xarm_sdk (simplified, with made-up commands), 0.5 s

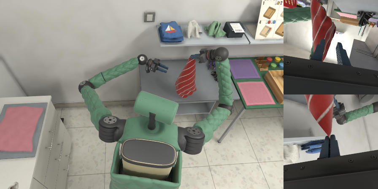R 633 -220 1153, 41 71 -57, -87 50 0, 2. L 703 -62 927, -21 -96 -18, 98 -22 1, 30. Base. Camera -488 7 2120, 61 6 -79, 14 -99 3
right.set_servo_cartesian([633.3, -220.1, 1152.6, 180.0, 55.0, -120.0])
right.set_gripper_position(14)
left.set_servo_cartesian([703.2, -61.8, 926.6, 178.2, 79.9, 75.7])
left.set_gripper_position(231)
base.move(0.0, 0.0, 0.0)

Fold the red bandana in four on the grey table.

right.set_servo_cartesian([633.2, -220.1, 1152.8, 179.9, 55.0, -120.0])
right.set_gripper_position(2)
left.set_servo_cartesian([703.1, -61.8, 926.5, 178.3, 79.9, 75.8])
base.move(-0.1, 0.0, 0.0)
